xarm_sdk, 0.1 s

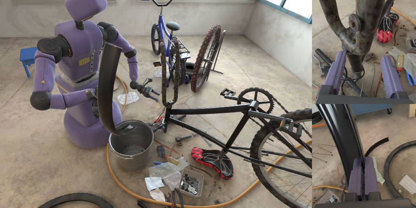R 500 -207 599, 83 -52 -18, -55 -82 -15, 3. L 400 295 367, 86 36 -36, 38 -92 0, 49. Camera 941 -456 1158, -43 59 -68, 79 61 3
right.set_servo_cartesian([499.7, -206.7, 598.6, -139.3, -76.6, -73.6])
right.set_gripper_position(35)
left.set_servo_cartesian([400.0, 295.1, 367.3, 179.5, -68.9, 23.1])
left.set_gripper_position(607)

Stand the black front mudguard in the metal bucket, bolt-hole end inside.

right.set_servo_cartesian([499.6, -206.4, 598.9, -138.6, -76.5, -74.3])
right.set_gripper_position(5)
left.set_servo_cartesian([417.3, 300.9, 359.2, 179.5, -69.8, 24.6])
left.set_gripper_position(624)
